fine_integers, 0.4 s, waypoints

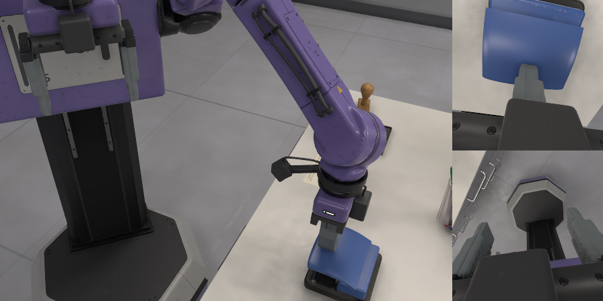R 422 17 345, 0 0 -100, 0 -100 0, 94. L 522 336 67, 0 0 -100, 71 -71 0, 0. Camera 950 14 652, -74 25 -62, 32 95 0
42240,1660,34522,-31409,-9,-17,9400,52181,33569,6679,29001,12055,13,0

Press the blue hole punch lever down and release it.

42353,1697,34490,-31414,-7,4,9400,51988,33379,5081,28999,12065,5,0
